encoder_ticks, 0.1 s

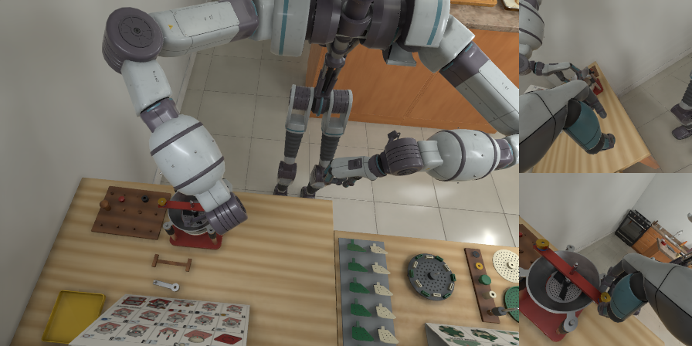R joints -55 134 41 102 121 -88 -153, 526 -345 188, 0 0 -100, -98 -21 0, 21, tips 21 38 153, 34 78 154, 9 79 155. L joints 76 52 -76 132 85 -59 -15, 414 24 226, -2 -2 -100, 2 100 -2, 23, tips 21 -28 153, 22 -88 154, 9 -54 93. Torso joints 548. Base. Camera 916 -216 1113, -50 -2 -87, -9 100 3
1417,3570,2509,3211,3420,1045,310,21,21,38,153,34,78,154,9,79,155,2910,2637,1188,3555,3015,1373,1874,23,21,-28,153,22,-88,154,9,-54,93,548,0,0,2048

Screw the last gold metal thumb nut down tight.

1417,3506,2510,3177,3552,1126,532,17,22,42,152,33,78,154,9,75,153,2910,2637,1188,3557,3014,1374,1875,23,21,-28,153,22,-89,154,9,-54,93,548,0,0,2048
